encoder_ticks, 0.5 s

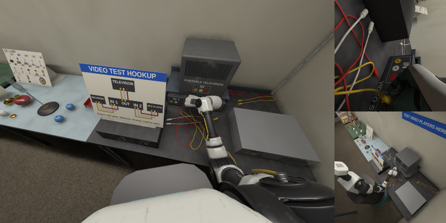R joints 15 12 101 34 -69 -75, 557 -251 59, 53 -24 -81, 41 91 0, 11, tips 15 28 124, 15 66 125, 7 43 74, -10 40 66, -21 40 59. Torso joints 368. Base. Head -9 52. Camera 78 -15 661, 59 -9 -80, -15 -99 0
2218,2186,3194,2430,1265,1193,11,15,28,124,15,66,125,7,43,74,-10,40,66,-21,40,59,368,0,0,2048,1950,2635

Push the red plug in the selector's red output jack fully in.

2175,2274,3266,2507,1276,1202,11,15,28,124,15,66,125,7,44,75,-10,40,65,-21,40,59,368,0,0,2048,1949,2635
